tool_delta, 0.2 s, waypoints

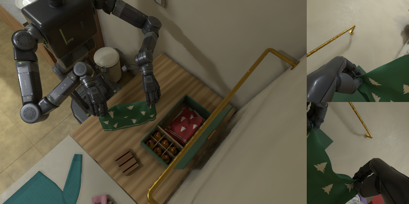R -175 924 356, 17 79 -58, 49 -58 -65, 0, tips 14 43 122, 23 53 126, 4 52 125, -12 43 119, -27 49 109. L 43 924 416, 17 80 -58, -16 60 78, 0, tips 17 -47 121, 23 -58 127, 3 -50 124, -12 -48 119, -27 -49 110. Base. Camera 2052, 6 91 41, 100 -7 0

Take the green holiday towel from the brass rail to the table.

R507475523504495505500t505527485i496480490m501489494r500500500l500500500 L501510531498506506500t502477487i497523490m501507496r500500500l500500500 B500500500
